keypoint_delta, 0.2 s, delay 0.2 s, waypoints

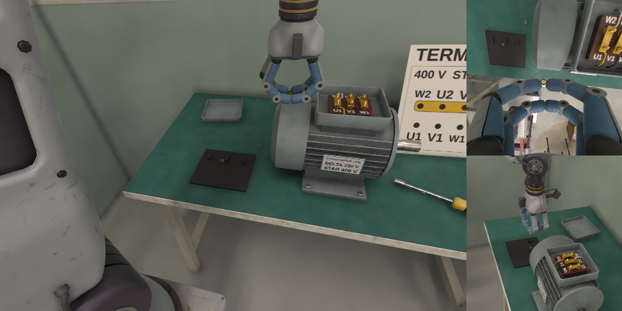R 95 262 441, 0 100 0, 99 0 -12, 5, tips 19 -11 130, 18 10 130, -18 7 130, -18 -5 130. Base. Camera 535, -5 68 73, 100 7 0

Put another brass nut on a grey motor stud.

R531495509505499500496499502t500502499i500497498m500496498r500504498 B500500500
